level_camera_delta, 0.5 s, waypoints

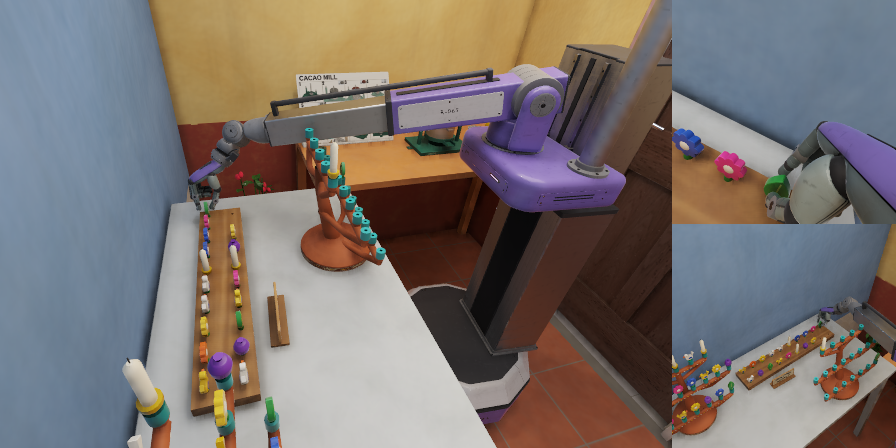R -363 603 882, 6 95 -31, -96 -3 -27, 6, tips 15 31 122, 15 67 123, 6 36 86, -8 32 78, -18 32 70. Base. Camera 1468, 2 60 80, 100 -4 0

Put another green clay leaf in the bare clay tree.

R501508501500500500495t500506500i500497500m500500500r500500499l500500500 B500500500
